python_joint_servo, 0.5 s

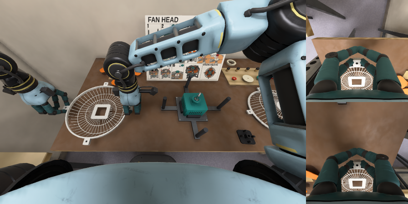R joints 119 2 -105 102 -64 73 92, 332 78 71, 0 0 -100, -100 0 0, 0, tips 19 -5 127, 19 4 127, -19 15 131, -19 -14 131. L joints 108 99 -97 129 -86 100 30, 332 389 71, 0 0 -100, 100 -1 0, 0, tips 18 6 127, 19 -3 126, -19 -15 130, -19 14 130. Torso joints 577. Base. Head 0 57. Camera 122 2 444, 54 0 -84, 0 -100 0
right.servo_j([2.071, 0.036, -1.824, 1.781, -1.112, 1.267, 1.611])
right.gripper.move(0.000)
right.move_thumb(0.019, -0.005, 0.127)
right.move_index(0.019, 0.004, 0.127)
right.move_middle(-0.019, 0.015, 0.131)
right.move_ring(-0.019, -0.014, 0.131)
left.servo_j([1.882, 1.729, -1.693, 2.245, -1.501, 1.744, 0.518])
left.gripper.move(0.000)
left.move_thumb(0.018, 0.006, 0.127)
left.move_index(0.019, -0.003, 0.126)
left.move_middle(-0.019, -0.015, 0.130)
left.move_ring(-0.019, 0.014, 0.130)
torso.move(0.577)
base.move(0.000, 0.000, 0.000)
head.move(0.001, 1.000)

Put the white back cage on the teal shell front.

right.servo_j([2.100, 0.115, -1.806, 1.836, -1.093, 1.295, 1.592])
right.move_thumb(0.019, 0.018, 0.112)
right.move_index(0.019, -0.029, 0.098)
right.move_middle(-0.019, -0.031, 0.093)
right.move_ring(-0.019, 0.031, 0.094)
left.servo_j([1.904, 1.672, -1.659, 2.262, -1.448, 1.779, 0.598])
left.move_thumb(0.018, -0.015, 0.112)
left.move_index(0.019, 0.026, 0.101)
left.move_middle(-0.019, 0.028, 0.097)
left.move_ring(-0.019, -0.028, 0.097)
